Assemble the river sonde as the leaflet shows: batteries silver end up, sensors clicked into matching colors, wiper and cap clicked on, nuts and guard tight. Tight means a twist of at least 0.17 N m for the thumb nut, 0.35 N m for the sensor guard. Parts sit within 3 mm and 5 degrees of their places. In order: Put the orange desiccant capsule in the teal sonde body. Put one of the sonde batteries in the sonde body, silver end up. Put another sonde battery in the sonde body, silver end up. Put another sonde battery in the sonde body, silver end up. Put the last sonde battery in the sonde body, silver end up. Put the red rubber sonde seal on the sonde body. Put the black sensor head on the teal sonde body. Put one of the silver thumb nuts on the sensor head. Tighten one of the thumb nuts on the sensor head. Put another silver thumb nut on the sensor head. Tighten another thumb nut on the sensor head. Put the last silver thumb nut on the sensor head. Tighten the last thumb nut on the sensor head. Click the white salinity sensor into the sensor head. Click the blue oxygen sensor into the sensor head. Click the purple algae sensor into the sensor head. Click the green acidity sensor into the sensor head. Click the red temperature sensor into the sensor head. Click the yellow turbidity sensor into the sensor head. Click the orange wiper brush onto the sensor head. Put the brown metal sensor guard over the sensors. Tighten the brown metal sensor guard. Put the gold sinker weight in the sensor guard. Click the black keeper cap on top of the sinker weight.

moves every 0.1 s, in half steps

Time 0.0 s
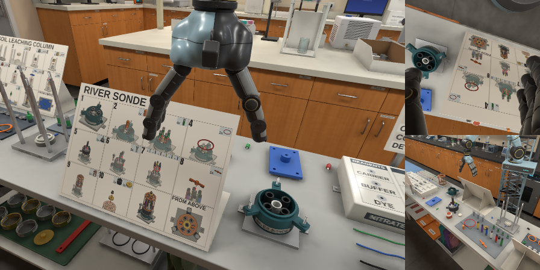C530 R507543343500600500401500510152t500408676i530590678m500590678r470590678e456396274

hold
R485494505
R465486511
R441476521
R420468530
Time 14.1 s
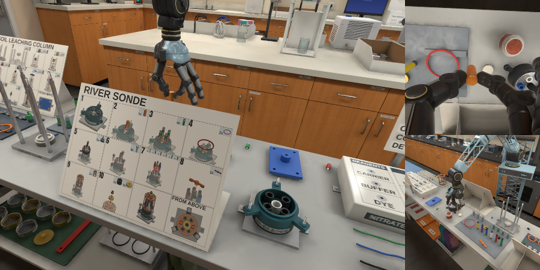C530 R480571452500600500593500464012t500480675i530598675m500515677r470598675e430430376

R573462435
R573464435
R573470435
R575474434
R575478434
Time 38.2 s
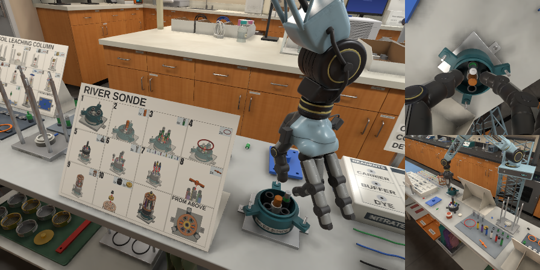C530 R560586358500600499541499409026t500473676i530622659m500522678r470622659e480433347

Rt500503500i500502498
Rt500503500
hold
R502492505i500503497
R506480522
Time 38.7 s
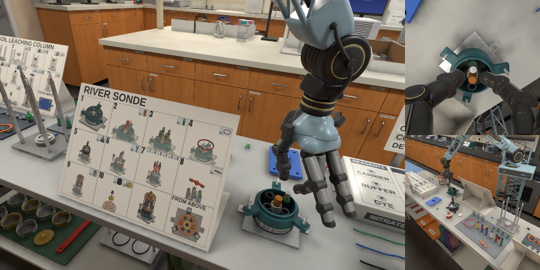C530 R560584359500600499541500409023t500476676i530622659m500522678r470624657e480432346

R511462541
R515442558
R513432568
R501432576500498500500
R480442578
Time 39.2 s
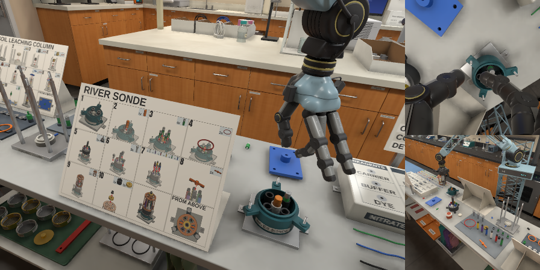C530 R562568375500600500541500409022t500476676i530622659m500522678r470624657e474430350

R456458579500496500500
R434472576500494500500
R420484573500492500500
R411492567500492500500
R410496565500492500500
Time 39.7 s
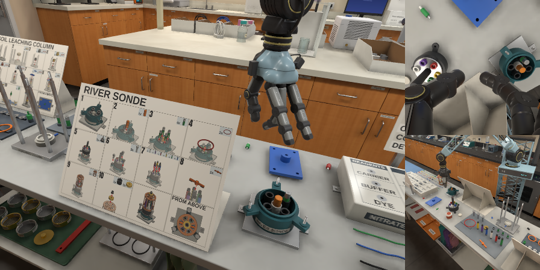C530 R546563393500600500546500411022t500476676i530622659m500522678r470624657e460425357

R411496563500492500500
R411496563500494500500
R410496565501494503500
R409498564501492503500
R409498562500492500500
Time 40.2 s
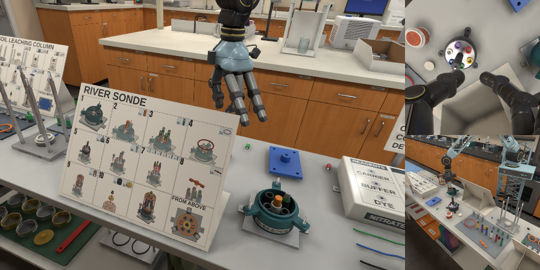C530 R520562411500600500552500415022t500476676i530622659m500522678r470624657e446420362

R406500560500492500500
R403500557500494500500
R402502553500494500500
R399504549499494502500
R397506544499494502500
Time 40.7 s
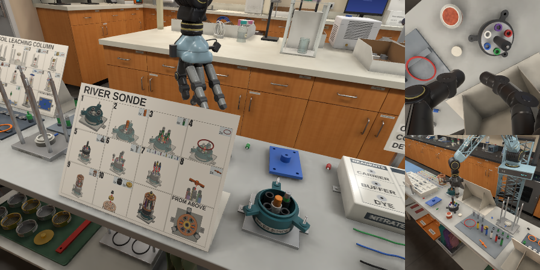C530 R497563424500600500556500417022t500476676i530622659m500522678r470624657e430418366

R397506539500494500500
R394504536500494500500e449490503
R392506535500494500500
R396506532
R394508532501496503500
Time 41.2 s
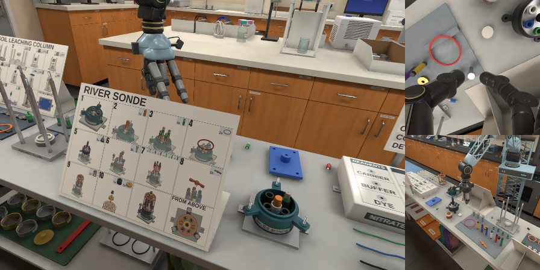C530 R469564434500600500560499420022t500476676i530622659m500522678r470624657e416416368

R394508532501494503500
R396508532500494500500
R396508532500494500500
R394508530500494500500
R397508529
